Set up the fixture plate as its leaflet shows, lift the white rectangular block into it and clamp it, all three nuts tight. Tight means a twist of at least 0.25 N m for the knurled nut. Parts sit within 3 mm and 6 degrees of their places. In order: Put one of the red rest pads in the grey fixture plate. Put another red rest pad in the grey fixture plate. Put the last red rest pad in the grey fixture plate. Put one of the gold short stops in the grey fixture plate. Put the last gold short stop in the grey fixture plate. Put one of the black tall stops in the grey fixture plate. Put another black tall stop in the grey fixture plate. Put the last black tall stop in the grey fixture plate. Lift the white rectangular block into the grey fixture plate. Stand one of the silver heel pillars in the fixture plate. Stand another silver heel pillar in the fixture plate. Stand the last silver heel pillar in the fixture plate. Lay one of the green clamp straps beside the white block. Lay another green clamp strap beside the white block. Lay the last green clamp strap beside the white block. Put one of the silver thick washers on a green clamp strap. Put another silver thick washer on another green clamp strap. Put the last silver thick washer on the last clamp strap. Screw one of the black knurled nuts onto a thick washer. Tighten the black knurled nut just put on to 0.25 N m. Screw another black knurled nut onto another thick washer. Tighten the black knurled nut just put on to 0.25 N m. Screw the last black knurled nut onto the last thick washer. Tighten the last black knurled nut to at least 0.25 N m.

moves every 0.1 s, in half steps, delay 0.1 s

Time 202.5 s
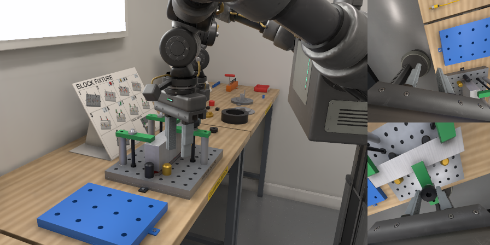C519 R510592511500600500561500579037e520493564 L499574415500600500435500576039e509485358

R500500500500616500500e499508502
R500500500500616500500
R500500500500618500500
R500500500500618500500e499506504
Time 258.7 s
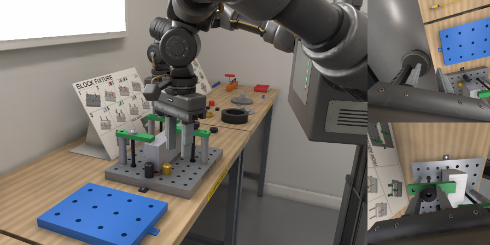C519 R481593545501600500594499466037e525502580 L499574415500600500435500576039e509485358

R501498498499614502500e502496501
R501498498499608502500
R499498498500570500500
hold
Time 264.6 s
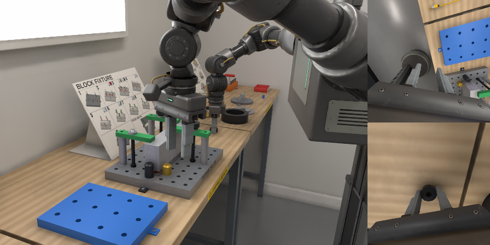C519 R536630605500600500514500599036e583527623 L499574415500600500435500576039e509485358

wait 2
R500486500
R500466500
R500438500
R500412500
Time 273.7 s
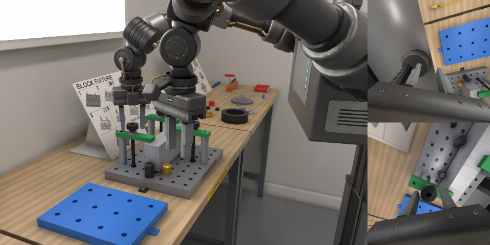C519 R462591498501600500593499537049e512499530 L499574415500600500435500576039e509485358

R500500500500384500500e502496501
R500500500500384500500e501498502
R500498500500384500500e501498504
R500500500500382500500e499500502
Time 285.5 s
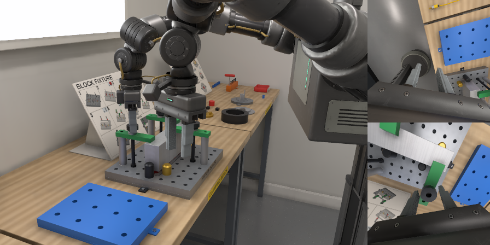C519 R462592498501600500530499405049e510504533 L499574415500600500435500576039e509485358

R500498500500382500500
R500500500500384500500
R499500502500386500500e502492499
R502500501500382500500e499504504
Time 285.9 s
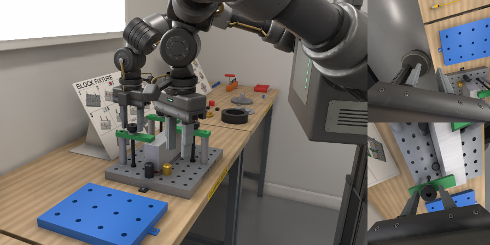C519 R462592498501600500592499462049e512499530 L499574415500600500435500576039e509485358

R500500500500382500500e499504504
R500500500500384500500e500500500
R500500500500384500500e500500500
R500500500500384500500e501498502
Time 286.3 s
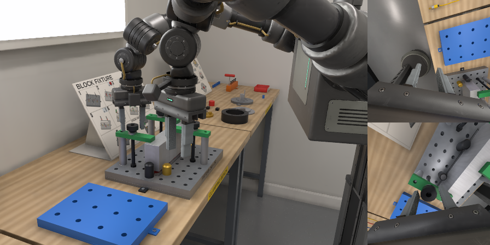C519 R462592498500600501588499547049e511499530 L499574415500600500435500576039e509485358

R500498500500384500500e501496502
R499498502500382500500e501496502
R499500502500384500500e499500502
R500500500500382500500e499504504
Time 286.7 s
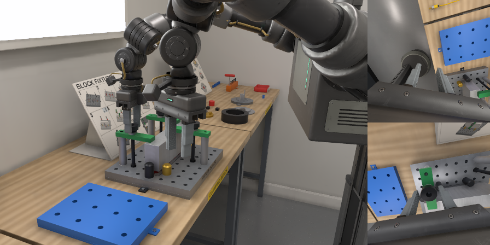C519 R462592498500600500521500598049e512498530 L499574415500600500435500576039e509485358

R501500498500384500500e499502502
R500500500500382500500e501498502
R502500501500382500500e501496502
R502500501500382500500e499500502
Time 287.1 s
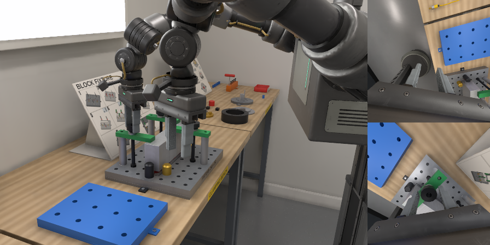C519 R462592498499600500439500579049e512499531 L499574415500600500435500576039e509485358

R500498500500382500500e499500502
R500500500500382500500e500498500
R500500500500384500500e500500500
R500500500500390500476e500500500
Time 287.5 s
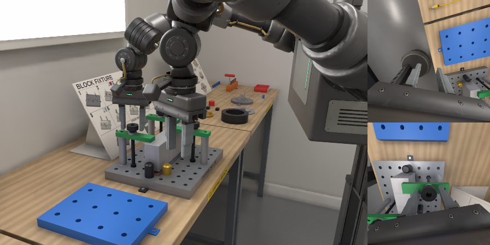C519 R462592498499600500400499504049e512498531 L499574415500600500435500576039e509485358

R500498500500432500500
hold
hold
R500500500500508500500
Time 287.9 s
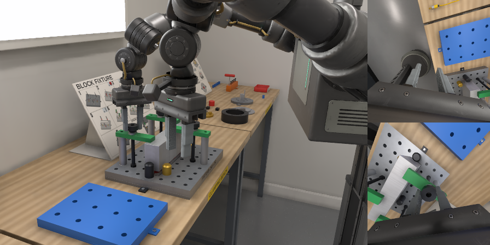C519 R462592498500600499412499453035e512498531 L499574415500600500435500576039e509485358

R500500500500548500500
R500500500500592500500
R500500500500614500500
R500500500500618500500
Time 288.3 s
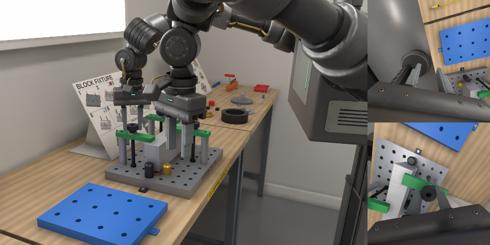C519 R462592498500600500401499486035e511500532 L499574415500600500435500576039e509485358

R500500500500616500500
R500500500500616500500e497518505
R500500500500618500500e499506502
R500500500500616500500e500504500
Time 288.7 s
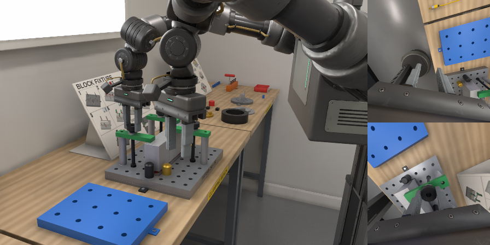C519 R462592498500600500426500567035e510505533 L499574415500600500435500576039e509485358

R500500500500618500500e500502500
R500500500500618500500e501498498
R500500500499618502500e500498500
R500500500499616502500e500498500
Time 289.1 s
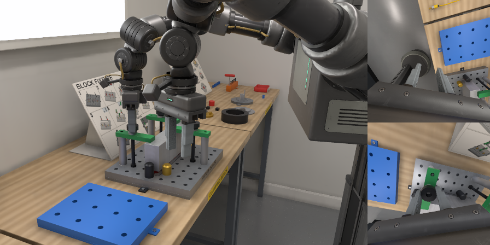C519 R462592498500600500504500600035e510506533 L499574415500600500435500576039e509485358

R500500500500616500500e501500498
R500500500500618500500e501500498
R500500500500618500500e501498498
R500500500502616501500e501500502
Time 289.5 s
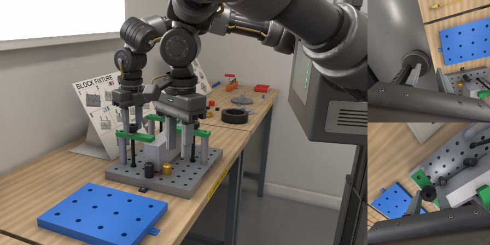C519 R462592498500600500579500561035e510506533 L499574415500600500435500576039e509485358

R502500501502618501500e500502500
R502500501500616500500e500498500
R502500501500616500500e500498500
R500500500500618500500e499504502
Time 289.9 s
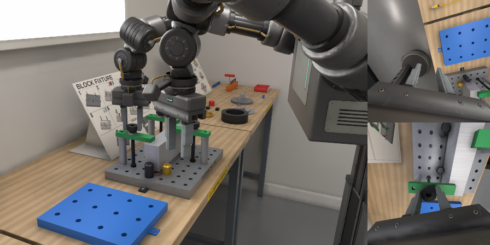C519 R462592498500600500598500480035e510505533 L499574415500600500435500576039e509485358

R500500500500618500500e499504502
R500500500500618500500e500500500
R500500500500616500500e500498500
R500500500500608500500
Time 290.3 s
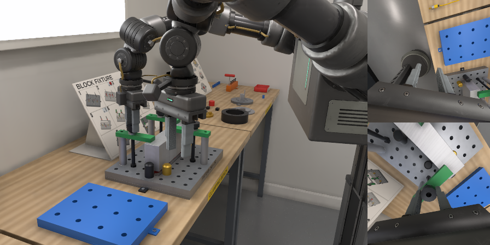C519 R462592498501600500547499412035e510506533 L499574415500600500435500576039e509485358

R500500500500570500500
R502500501500526500500
hold
hold
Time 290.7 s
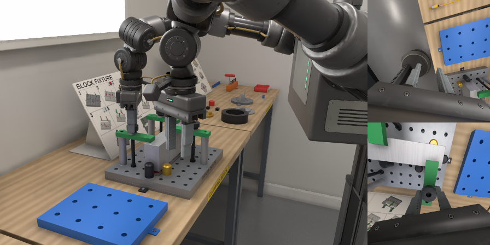C519 R462592498500600499496500400035e510507534 L499574415500600500435500576039e509485358

R500500500500500500514
hold
hold
hold
R500500500500492500500
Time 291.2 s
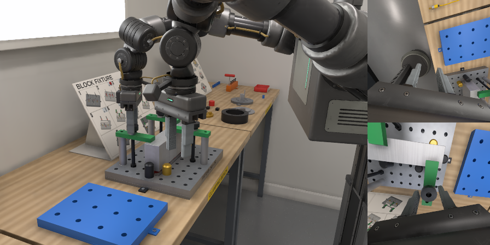C519 R462593498500600500496500400049e510508534 L499574415500600500435500576039e509485358

R502500501500452500500e503482495
R502498501500408500500
R502498501500388500500
R500498500500384500500
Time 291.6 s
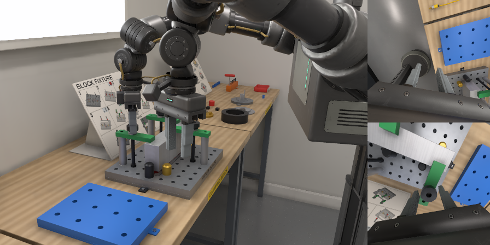C519 R462593498501600500531500405049e510504533 L499574415500600500435500576039e509485358

R500500500500384500500
R500500500500384500500
R500500500500384500500e502488492
R500498500500382500500e501494496
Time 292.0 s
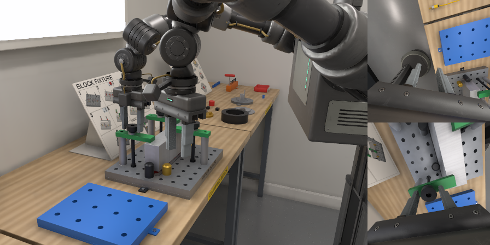C519 R462593498500600500593500462049e511500531 L499574415500600500435500576039e509485358

R499500502500382500500e500500500
R499500502500384500500e500500500
R500500500500386500500e499502502
R500500500500384500500e499502502
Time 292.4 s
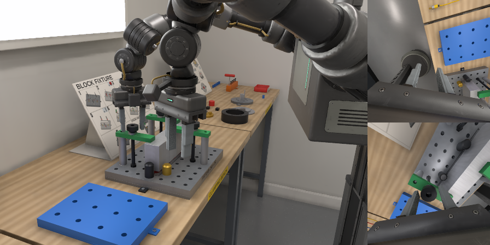C519 R462593498500600500588500547049e511499530 L499574415500600500435500576039e509485358

R500500500500384500500e499502502
R500500500500382500500e501496502
R500500500500384500500e501496502
R500500500500382500500e501498502
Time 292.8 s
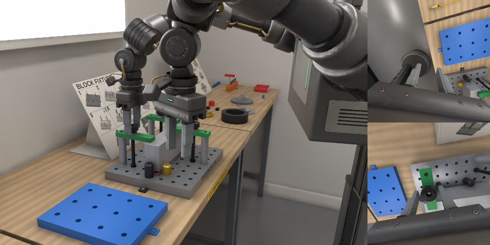C519 R462593498500600500522500598049e511499531 L499574415500600500435500576039e509485358

R500500500500382500500e501500502
R500498500500384500500e501498502
R502498501500382500500e501498504
R502500501500382500500e499498502
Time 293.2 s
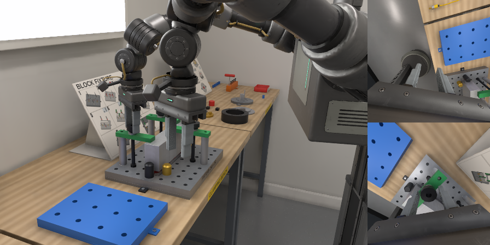C519 R462593498500600500439500579049e512499531 L499574415500600500435500576039e509485358

R500500500500384500500e499500502
R500500500500382500500e500500500
R500500500500384500500e501500498
R500500500500392500476
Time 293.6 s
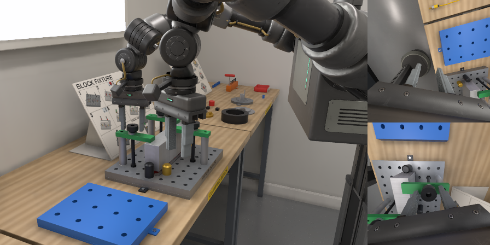C519 R462593498499600500400499503049e512499531 L499574415500600500435500576039e509485358

R500498500500432500500
R502498501500476500500
hold
hold
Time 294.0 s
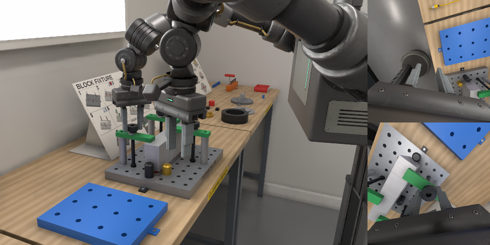C519 R462592498500600500412499453037e512497530 L499574415500600500435500576039e509485358

hold
R500500500500508500500
R500500500500548500500
R500500500500590500500
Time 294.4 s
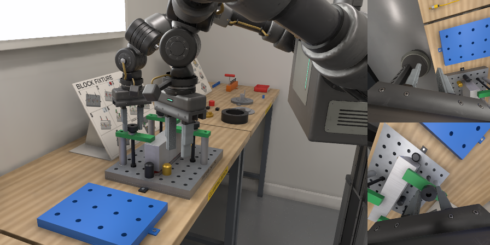C519 R462592498500600500409499459037e512497530 L499574415500600500435500576039e509485358

R500500500500612500500
R500500500500614500500
R500500500500616500500
R500500500499616502500
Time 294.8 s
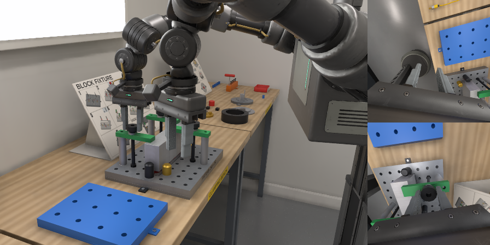C519 R462592498500600500408500538037e511502532 L499574415500600500435500576039e509485358

R500500500499616502500e496518507
R500500500499614502500e498504499
R500500500500614500500e500502500
R500500500500616500500e501500502
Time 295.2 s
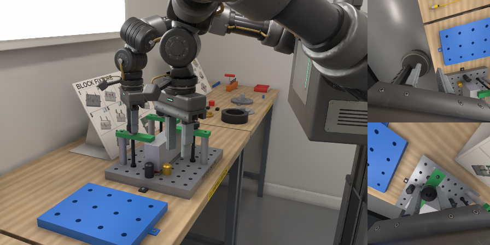C519 R462593498500600500469500595037e510506533 L499574415500600500435500576039e509485358

R500500500500616500500e502496501
R500500500500616500500e501498498
R500500500500616500500e500502500
R500500500500614500500e500502500
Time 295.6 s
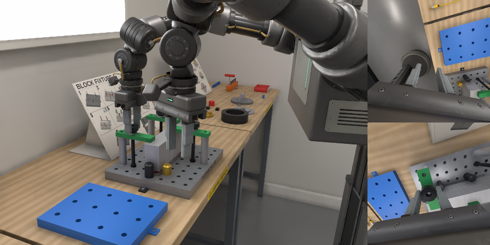C519 R462593498500600500553500585037e510506533 L499574415500600500435500576039e509485358

R500500500500616500500e500500500
R500500500502616501500e502498501
R500500500502616501500e500504500
R502500501500614500500e499502502
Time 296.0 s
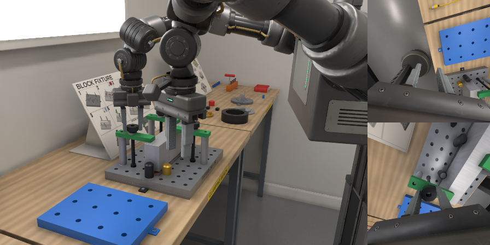C519 R462593498501600500599499515037e510506533 L499574415500600500435500576039e509485358

R502500501500616500500e501498504
R502500501500616500500e500498500
R500500500500616500500e499504502
R500500500500610500500e499504502
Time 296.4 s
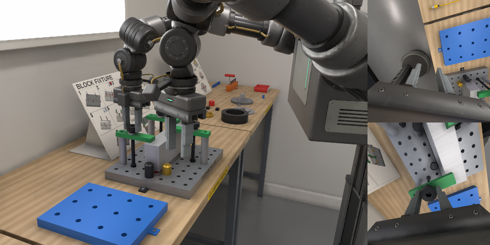C519 R462593498501600500576499436037e510506533 L499574415500600500435500576039e509485358

R502500501500570500500
R502500501500526500500
hold
R500500500
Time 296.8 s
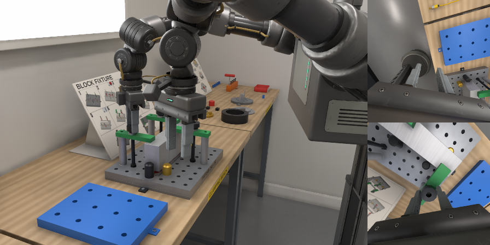C519 R462593498501600500545499411037e510507533 L499574415500600500435500576039e509485358

hold
R500500500500502500515
R500500500500502500512
hold
hold
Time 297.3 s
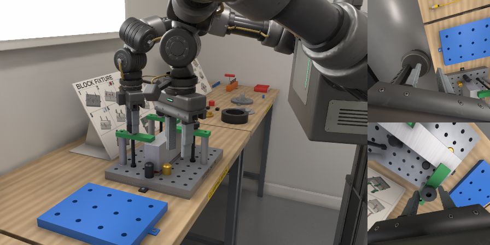C519 R462593498501600500544499410051e510507533 L499574415500600500435500576039e509485358

R500498500
R500484500
R503466505e506470502
R516446527500498500500e517440531
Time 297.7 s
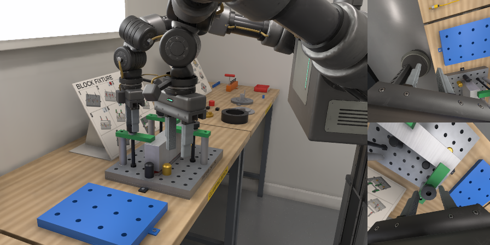C519 R462591498501600500544499410049e510506533 L499574415500600500435500576039e509485358

R531430554500494500531e525426562
R542416575500490500500
R547414583500490500500e546420584
R545418582500492500500e551422575
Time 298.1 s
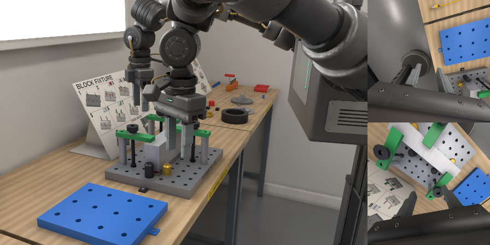C519 R468575510500600500548500412070e515492545 L499574414500600500435500576039e509485358

R541426573501492498500e549436565
R530444551501492498500
R519466532
R509486515
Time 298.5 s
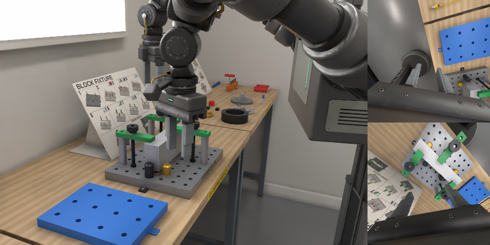C519 R476561524500600500553500415080e525479559 L499574415500600500435500576039e509485358

hold
R500500500
hold
hold
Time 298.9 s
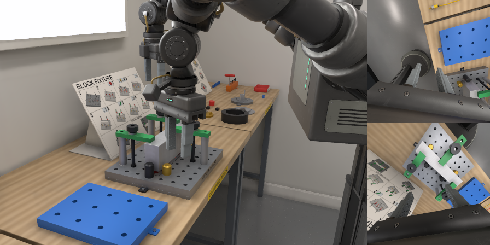C519 R477560525501600500553500415080e526477560 L499574415500600500435500576039e509485358

hold
hold
hold
hold
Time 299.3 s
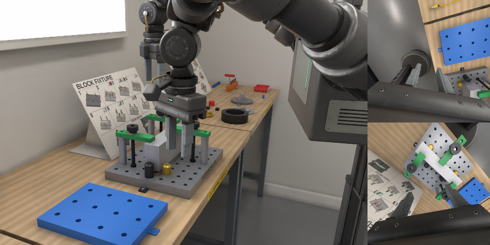C519 R477560525501600500553500415080e526477560 L499574415500600500435500576039e509485358

hold
hold
hold
hold
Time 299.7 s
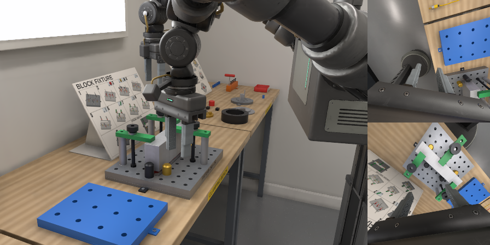C519 R477560525501600500553500415080e526477560 L499574415500600500435500576039e509485358

done
